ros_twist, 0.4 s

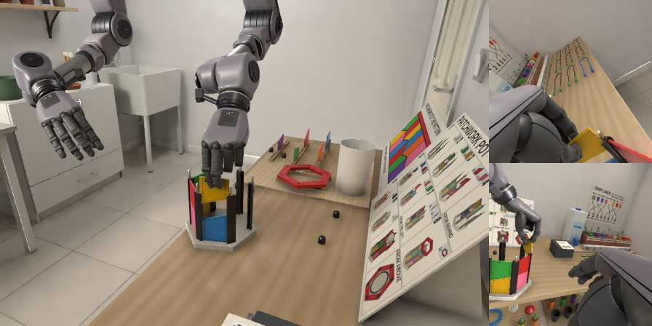R 349 12 182, -16 43 -89, 63 73 24, 96, tips 15 -12 123, 26 105 124, 5 106 125, -16 106 122, -40 102 103. L 342 307 156, 9 1 -100, -98 -20 -9, 0, tips 15 -39 124, 21 -53 125, 5 -53 125, -12 -43 56, -28 -40 51. Base. Camera 828 564 426, -85 -35 -39, -39 92 2

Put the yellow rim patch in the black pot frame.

right_twist: {linear: {x: 0.000, y: 0.000, z: 0.000}, angular: {x: 0.00, y: 0.00, z: 0.00}}
right_gripper: {position: 0.096}
right_thumb: {thumb_x: 0.000, thumb_y: 0.000, thumb_z: 0.000}
right_index: {index_x: 0.000, index_y: 0.000, index_z: 0.000}
right_middle: {middle_x: 0.000, middle_y: 0.000, middle_z: 0.000}
right_ring: {ring_x: 0.000, ring_y: 0.000, ring_z: 0.000}
right_little: {little_x: 0.000, little_y: 0.000, little_z: 0.000}
left_twist: {linear: {x: 0.000, y: 0.001, z: -0.016}, angular: {x: 0.00, y: 0.00, z: 0.00}}
left_gripper: {position: 0.000}
left_thumb: {thumb_x: 0.000, thumb_y: 0.000, thumb_z: 0.000}
left_index: {index_x: 0.000, index_y: 0.000, index_z: 0.000}
left_middle: {middle_x: 0.000, middle_y: 0.000, middle_z: 0.000}
left_ring: {ring_x: 0.000, ring_y: 0.000, ring_z: 0.000}
left_little: {little_x: 0.000, little_y: 0.000, little_z: 0.000}
cmd_vel: {linear: {x: 0.000, y: 0.000}, angular: {z: 0.000}}
